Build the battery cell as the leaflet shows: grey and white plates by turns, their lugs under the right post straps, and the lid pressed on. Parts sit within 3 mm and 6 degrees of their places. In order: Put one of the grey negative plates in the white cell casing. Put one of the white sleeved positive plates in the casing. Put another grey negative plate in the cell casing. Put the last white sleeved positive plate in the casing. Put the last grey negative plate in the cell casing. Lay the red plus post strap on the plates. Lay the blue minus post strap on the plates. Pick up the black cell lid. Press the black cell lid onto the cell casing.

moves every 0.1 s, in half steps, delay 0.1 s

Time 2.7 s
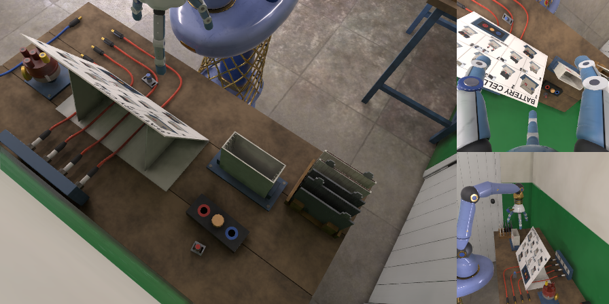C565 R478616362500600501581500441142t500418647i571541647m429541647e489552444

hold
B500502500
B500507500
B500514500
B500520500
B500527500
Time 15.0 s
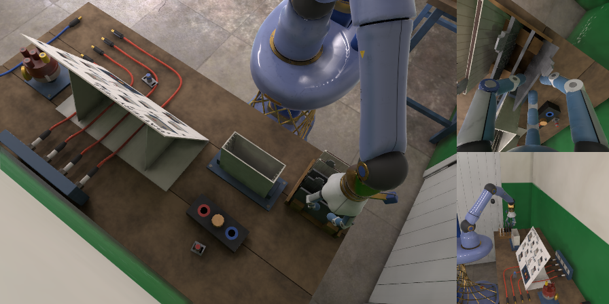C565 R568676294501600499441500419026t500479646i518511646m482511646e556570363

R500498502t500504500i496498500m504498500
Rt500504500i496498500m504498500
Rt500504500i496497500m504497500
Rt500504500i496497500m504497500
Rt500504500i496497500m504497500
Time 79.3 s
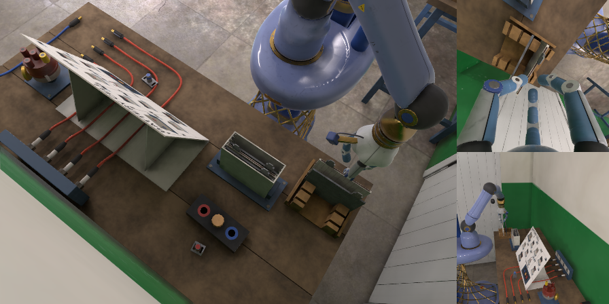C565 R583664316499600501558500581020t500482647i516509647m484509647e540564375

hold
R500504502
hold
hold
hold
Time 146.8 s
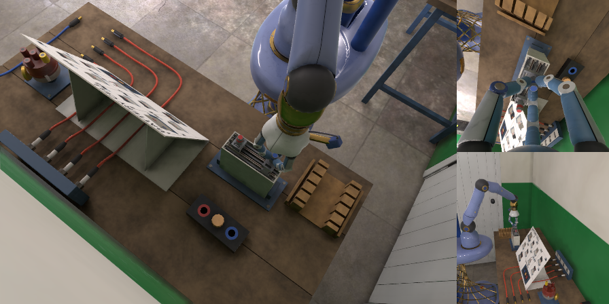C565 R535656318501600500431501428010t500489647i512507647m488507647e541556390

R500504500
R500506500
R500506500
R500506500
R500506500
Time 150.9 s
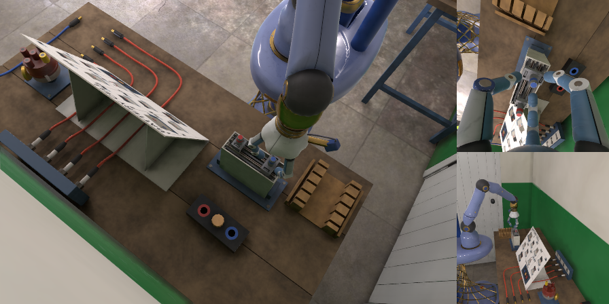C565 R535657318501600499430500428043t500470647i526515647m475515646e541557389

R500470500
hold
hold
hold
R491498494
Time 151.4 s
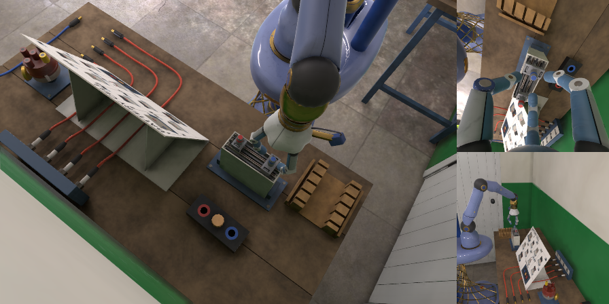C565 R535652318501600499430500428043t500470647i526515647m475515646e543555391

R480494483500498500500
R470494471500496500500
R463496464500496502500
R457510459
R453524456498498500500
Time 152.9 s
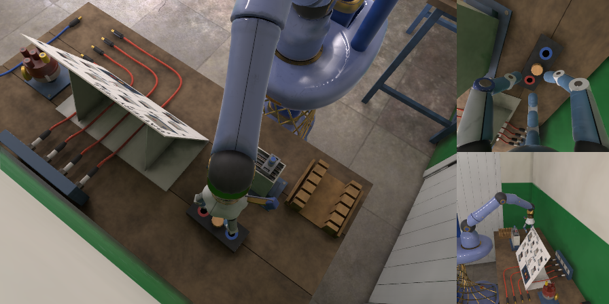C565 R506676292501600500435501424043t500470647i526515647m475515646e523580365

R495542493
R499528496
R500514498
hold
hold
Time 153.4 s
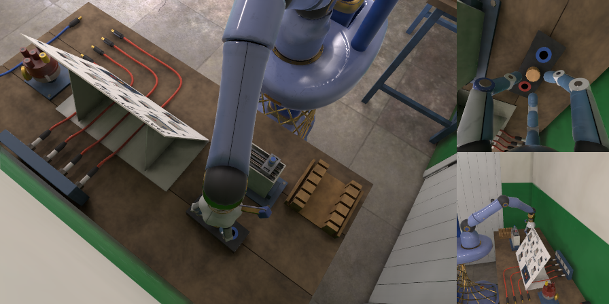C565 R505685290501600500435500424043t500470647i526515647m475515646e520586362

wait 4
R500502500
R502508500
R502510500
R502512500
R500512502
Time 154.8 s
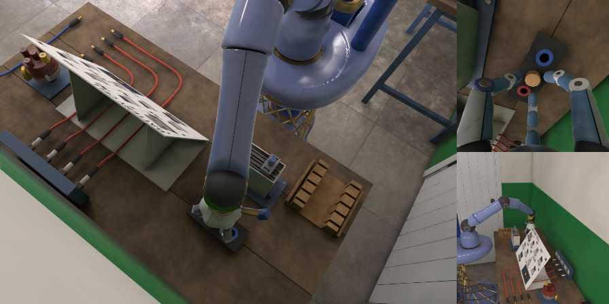C565 R505689290501600500435500424043t500470647i526515647m475515646e519588360

R500512500
R500510500
R500510500
R498510500
R498510500
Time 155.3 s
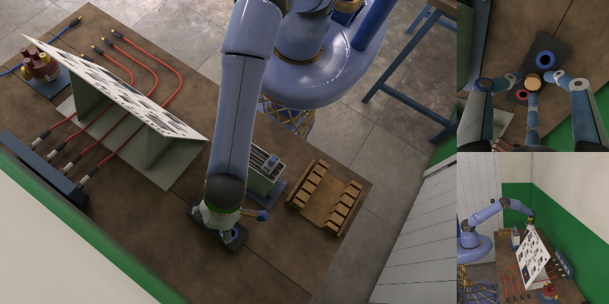C565 R505692290501600500435500424043t500470647i526515647m475515646e519589359

hold
R500502500
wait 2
Rt500501500i499500500
Rt500505500i495497500m504498500
hold
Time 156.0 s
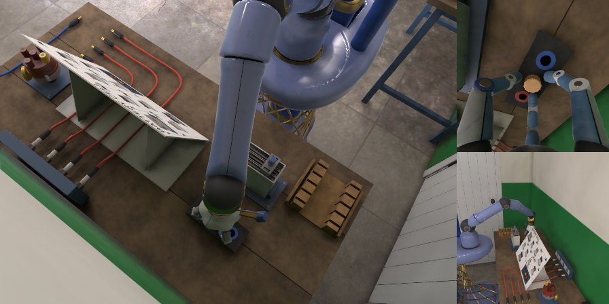C565 R505694290501600499435500424042t500471647i525515647m475515646e519590359

R502498502t500505500i495497500m504498500
Rt500505500i495497500m504498500
Rt500505500i495497500m504498500
Rt500505500i495497500m504497500
Rt500505500i499500500m500499500
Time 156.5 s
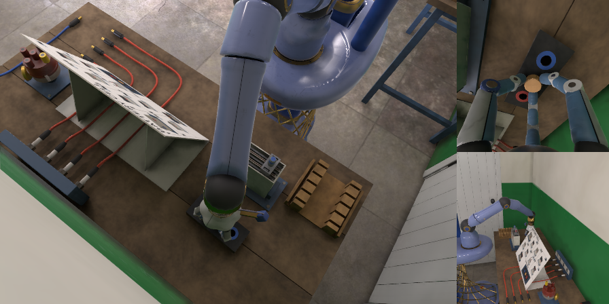C565 R505693290501600499435500424028t500479647i519511647m480512647e519590359

Rt500505498i493496497m507496497
Rt500513493i483490490m517490491
Rt500520489i474484483m526485484
Rt500520489i473485482m526485483
Ri474485483
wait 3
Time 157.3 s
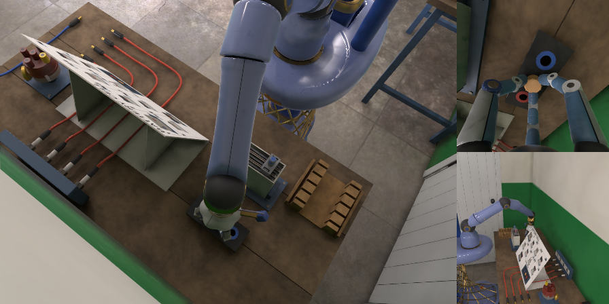C565 R505693290501600499435500424023t500481646i517509646m482511646e519590359

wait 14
R498496500
R498492500
R500488500
R502482500i474486483
R502474500
R502466500
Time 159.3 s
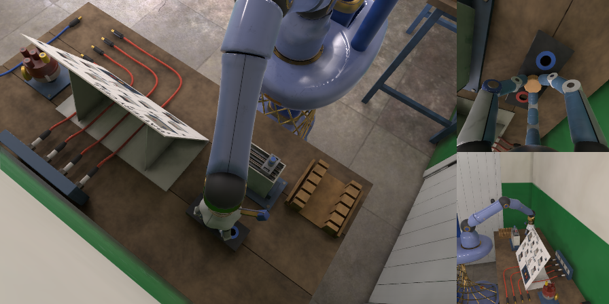C565 R505690290501600500435500424023t500482646i517510646m482511646e519589360

R500470502
R498478502
R498474502
R503464504
R503454506
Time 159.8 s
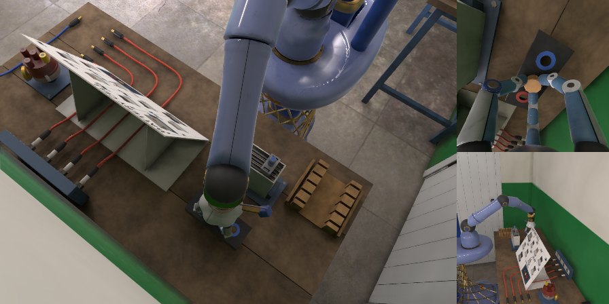C565 R505683290501600499435500424023t500482646i517510646m482511646e520585362

R503450504
R503450504
R503450504
R506452509500498500500
R509454515e504478522
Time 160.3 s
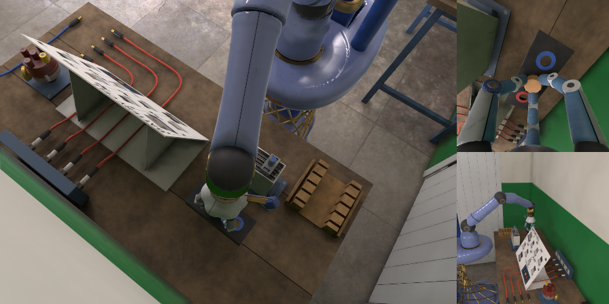C565 R506670291501600499436500424023t500482646i517510646m482511646e523579366

R512456518
R512456518502498500500
R509454517
R509454517500498500500
R510456520
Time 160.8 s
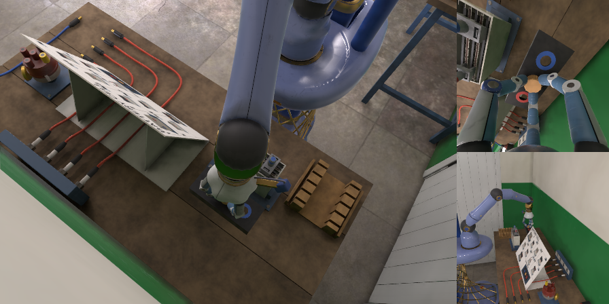C565 R509658296501600499437500422023t500482646i517510646m482511646e525572372

R513458524
R516464528
R517468533
R519470535i473487483m525484484
R521470537
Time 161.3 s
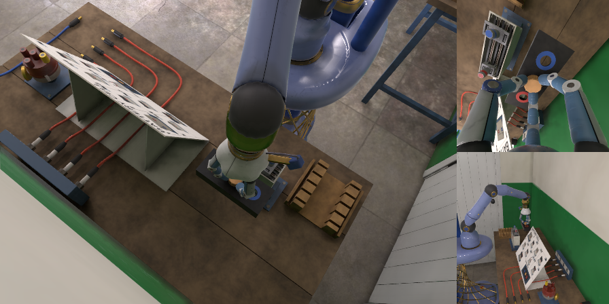C565 R513648303500600499437499422023t500482646i517510646m482511646e530565380

R522472539
R522478539
R522486541
R522494542
R525498544
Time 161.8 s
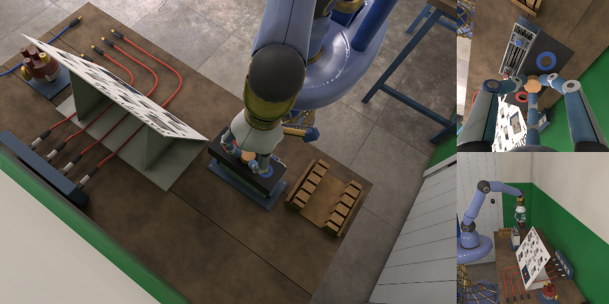C565 R519643314500600499437499422023t500482646i516510646m481511646e537558389

R525502544
R524510540
R521520533
R512528520
R503532507
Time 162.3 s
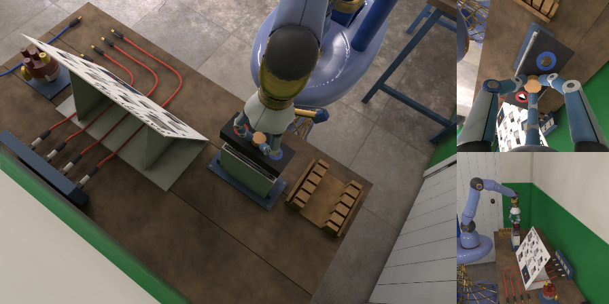C565 R525646324500600499437499422023t500482646i516510646m481511646e544553397

R500528500
R500520500i475486484m526486484
R500510502
R500502500500498500500
hold
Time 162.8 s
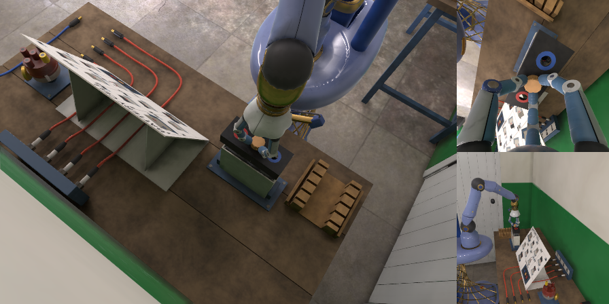C565 R525651324501600499437500422023t500482646i516510646m482511646e543554396

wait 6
R500502500
R500504500
R502508500
R502510500
R500510502
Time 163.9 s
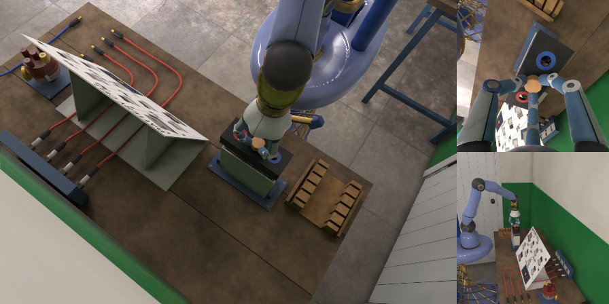C565 R525652324501600499438500422023t500482646i516510646m482511646e543554395

R500508502
R500508500
R500508498
R500508498
R500508500
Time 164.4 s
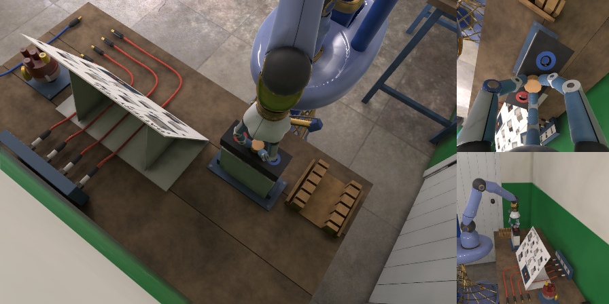C565 R526655324501600499438500422023t500482646i516510646m482511646e542555394

R500508500
R500508500
R500508502
R500508502
R500508500
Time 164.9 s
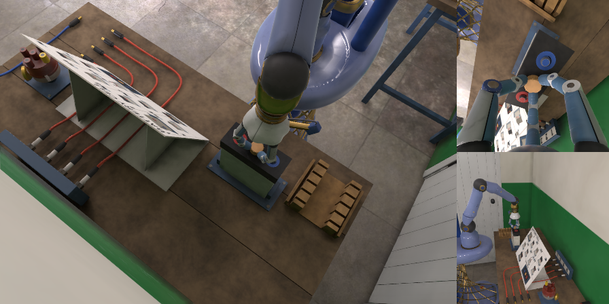C565 R526658324501600499438500422023t500482646i516510646m482511646e541555393

R500508498
R500508500
R500508500
R500508500
R500508500
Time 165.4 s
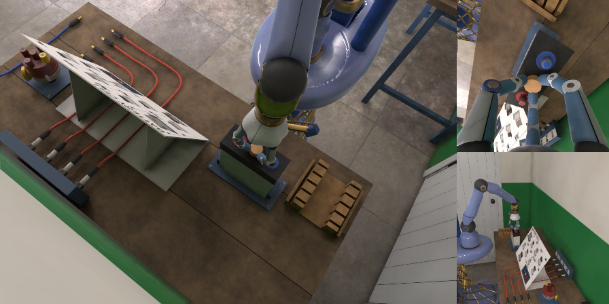C565 R526660324501600500438500422023t500482646i516510646m482511646e540556392

R502508500
R502508500e489504498
R500500500e500500500
hold
hold
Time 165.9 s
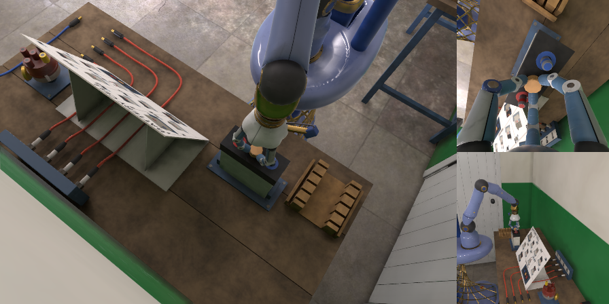C565 R526661324501600499438500422023t500482646i516510646m482511646e539556392

hold
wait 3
R500504498
R500510498
R500516498
R500518500
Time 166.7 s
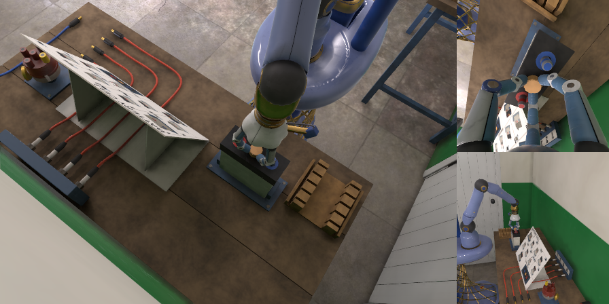C565 R526661324501600499438500422023t500482646i516510646m482511646e540556392

R500520500i475485484
R500522500
R500524498
hold
hold
R500524500
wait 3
R500526500
hold
hold
R500524500
hold
hold
R500526500
hold
hold
R500510498
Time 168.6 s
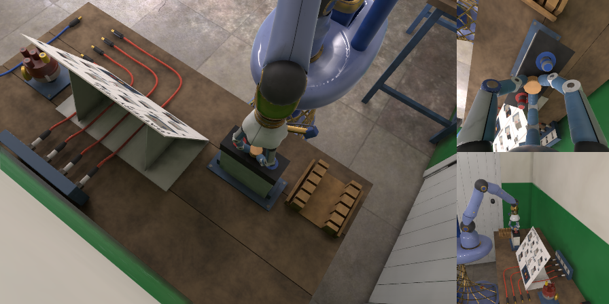C565 R526662324500600499438499422023t500482645i516509645m482511645e540556391

R500516498
hold
R500512500
R500510500
R500508500
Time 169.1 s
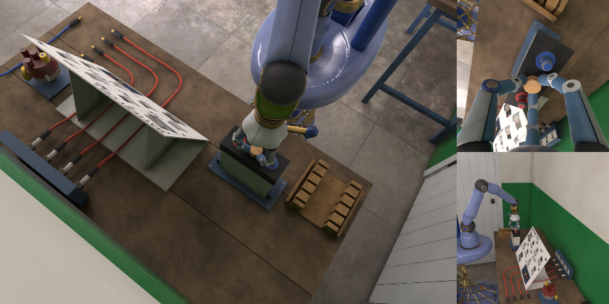C565 R526662324500600499438500422023t500481645i516509645m482511645e540556392

hold
R500508500
hold
hold
hold
hold
hold
R500504500
R500502498
hold
hold
hold
hold
hold
hold
hold
R500502500
R500500500
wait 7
R500498500
hold
R502498500
hold
hold
hold
hold
hold
hold
Rt500510496i487492493m514492494
Rt500499500i499500500m501500500
R500498500i501500500m499500500
Rt500499500i501501500m499501500
Rt500499499i501501499m499501499
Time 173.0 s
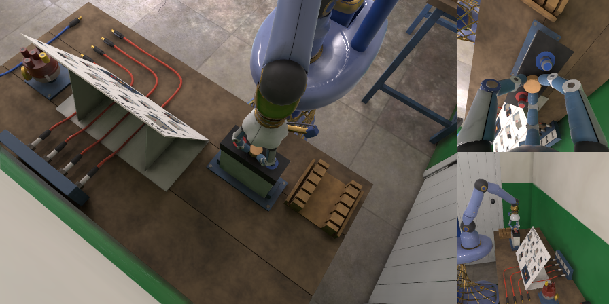C565 R526661324501600499438500422027t500479646i518510646m479512646e540556392

Rt500498499i502501499m499501499
Rt500496500i503502500m497502500
Rt500497500
Rt500497500i504502500m498501500
Rt500498500i503502500m500500501
Rt500498501
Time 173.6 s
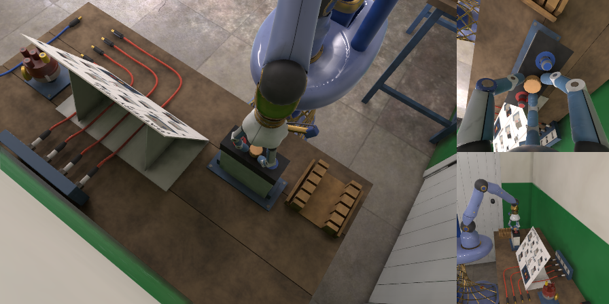C565 R526661324501600499438500422035t500475646i521512646m476514646e540556392

Ri502501501
hold
Rm499500500
R500496500
R500488500
R500478502
R502470500
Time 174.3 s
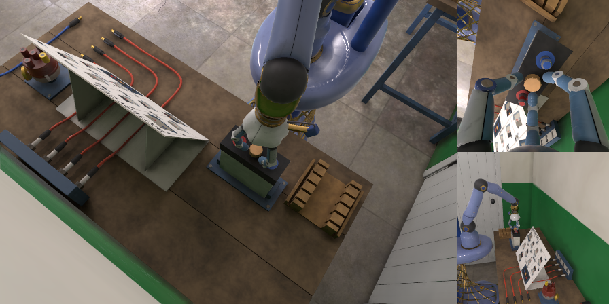C565 R526659324501600499438500422039t500473647i524514647m476514647e540556392

R502462500
R500454500
R498460502
hold
R498496500
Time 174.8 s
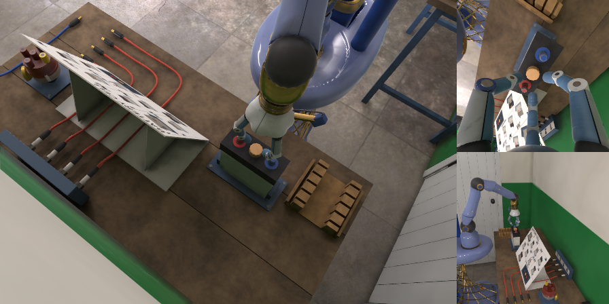C565 R526649324500600499438500422039t500473647i524514647m476514647e544554396

hold
hold
hold
R500492500t500497500i502501500m498501500
R502484500t500491500i507504500m493504500
R502472502t500486500i512506500m489507500
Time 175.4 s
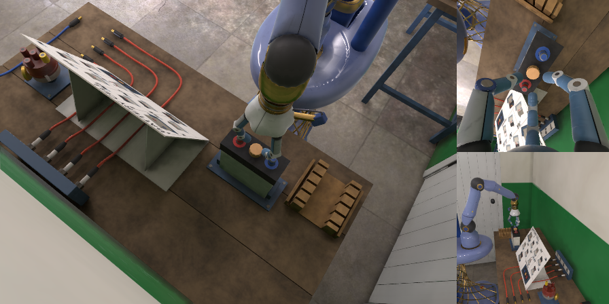C565 R526649324501600499438500422040t500472647i524514647m476514647e544554397

R501464504t500484500i515508500m486509500
R501454504t500483500i516509500m484509500
R500450502t500482500i516510500m484509500
R503448504t500482500i516510500m483509500
R503448506t500482500i516510500m483510500
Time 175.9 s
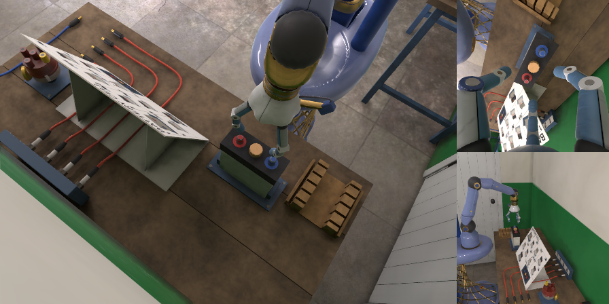C565 R526639325501600499438500422085t500449647i544525647m457525647e548552400

R503448506t500484500i516509499m484510499
R501450504t500482500i516509499m484510499
R498456502t500489500i513507499m488507499
R500462502t500492500
R500470500t500496499
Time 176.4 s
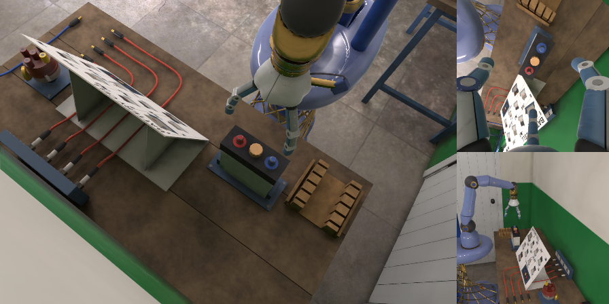C565 R527625326501600499438500422142t500421647i568540647m432540647e551551403

R502478500
hold
hold
hold
Rt500501500
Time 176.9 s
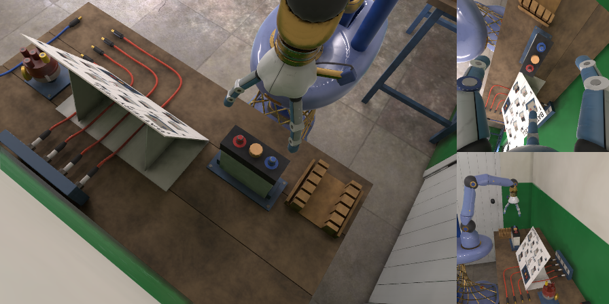C565 R527621326501600499438500422142t500417646i571541646m429541646e552551403

hold
hold
hold
hold
hold
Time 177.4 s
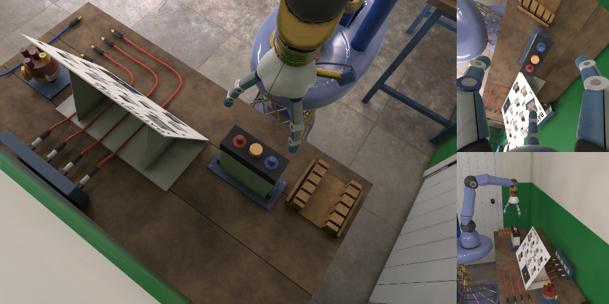C565 R527621326501600499438500422142t500418646i571541646m429541646e552551403

hold
hold
hold
hold
hold
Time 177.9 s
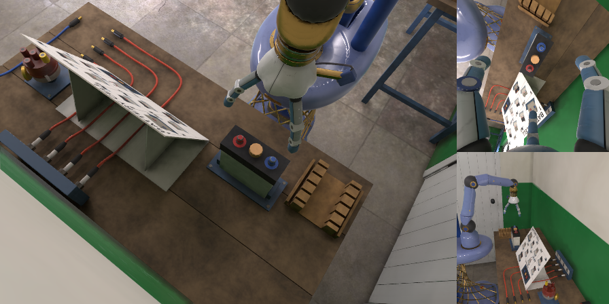C565 R527621326501600499438500422142t500418646i571541646m429541646e552551403

done
